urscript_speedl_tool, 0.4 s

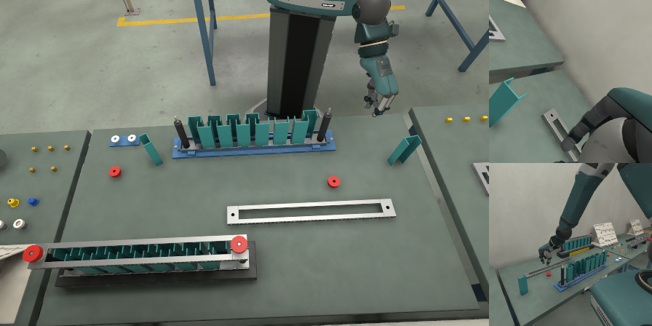R 311 581 496, -3 100 -8, 32 -7 -95, 6, tips 15 31 124, 16 62 125, 6 43 74. Base. Camera 773, -4 86 50, 100 4 0

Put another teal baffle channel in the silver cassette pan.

speedl(in_tool([0.171, 0.134, 0.032, -0.03, -0.02, -0.39]), a=5)
rq_move(238)
set_thumb([0.000, 0.000, 0.000])
set_index([0.000, 0.000, 0.000])
set_middle([0.000, 0.000, 0.000])
set_base([0.000, 0.000, 0.000])
